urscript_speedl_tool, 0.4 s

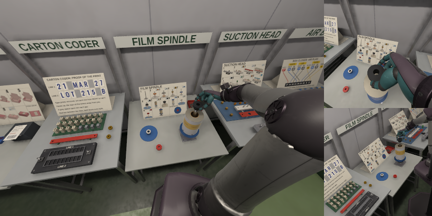R 216 461 443, -57 81 -13, -21 1 98, 35, tips 15 13 124, 15 80 125, 6 45 63, -10 43 56, -22 42 51. Base. Head 13 48. Camera 826, 0 74 67, 100 0 0

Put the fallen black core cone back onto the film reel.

speedl(in_tool([-0.046, 0.001, 0.066, 0.00, 0.00, 0.00]), a=5)
rq_move(203)
set_thumb([0.000, 0.000, 0.000])
set_index([0.000, 0.000, 0.000])
set_middle([0.000, 0.000, 0.000])
set_ring([0.000, 0.000, 0.000])
set_little([0.000, 0.000, 0.000])
set_base([0.000, 0.000, 0.000])
set_head([0.00, 0.00])
